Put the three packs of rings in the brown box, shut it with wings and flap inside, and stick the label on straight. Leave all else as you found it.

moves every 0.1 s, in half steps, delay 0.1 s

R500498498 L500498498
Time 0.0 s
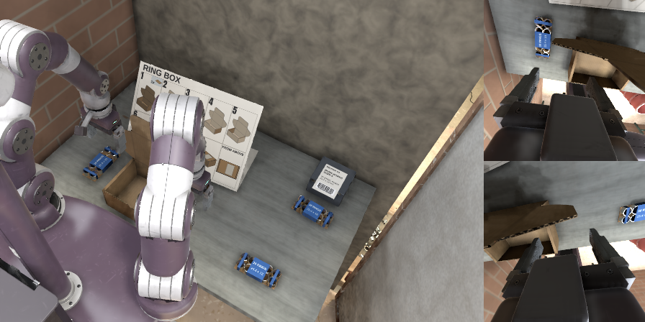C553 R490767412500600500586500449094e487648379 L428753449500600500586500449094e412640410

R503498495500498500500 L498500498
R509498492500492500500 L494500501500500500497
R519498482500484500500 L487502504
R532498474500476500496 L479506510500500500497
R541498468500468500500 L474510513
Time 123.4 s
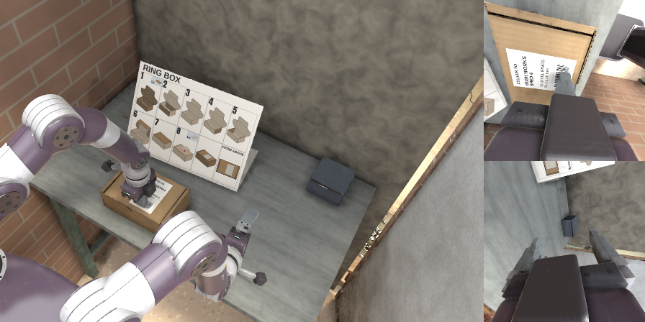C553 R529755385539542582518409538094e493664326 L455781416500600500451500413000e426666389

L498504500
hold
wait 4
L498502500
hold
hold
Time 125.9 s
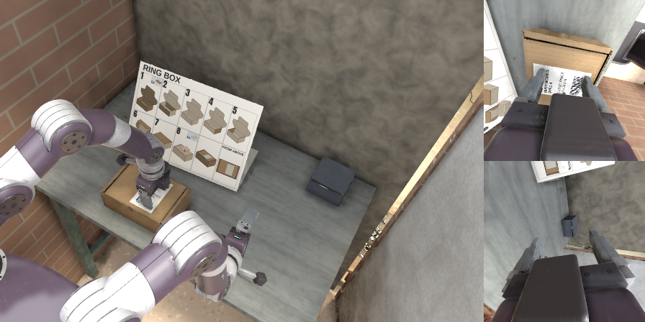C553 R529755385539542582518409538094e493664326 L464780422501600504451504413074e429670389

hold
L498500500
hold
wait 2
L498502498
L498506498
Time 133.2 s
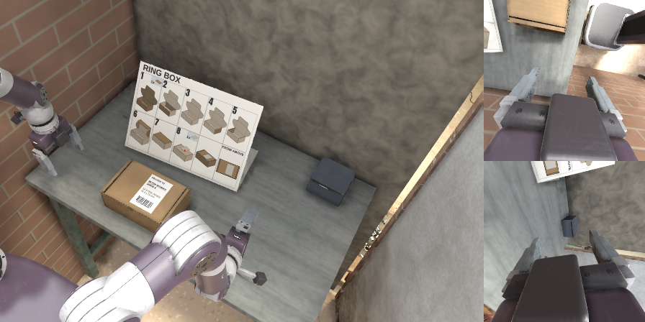C553 R529755385539542582518409538094e493664326 L402756434516598493450502413094e385648392

hold
hold
hold
hold
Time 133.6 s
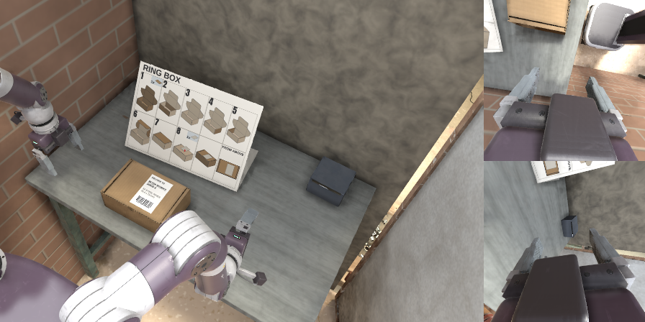C553 R529755385539542582518409538094e493664326 L402756434516598493450502413094e385648392

hold
hold
hold
hold
hold
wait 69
done
